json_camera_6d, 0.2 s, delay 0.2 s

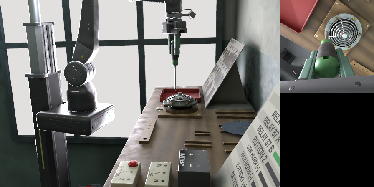R 140 -174 1293, 4 97 23, 48 18 -86, 31. Base. Camera 378, -4 -97 -23
{"arm": {"position": [0.140, -0.174, 1.293], "rotation": [0.875, -0.144, 0.462, 0.482, 0.180, -0.857], "gripper": 0.031}, "base": [0.000, 0.000, 0.000]}

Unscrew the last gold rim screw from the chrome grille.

{"arm": {"position": [0.135, -0.169, 1.291], "rotation": [0.989, -0.001, -0.147, -0.142, 0.237, -0.961], "gripper": 0.021}, "base": [0.000, 0.000, 0.000]}
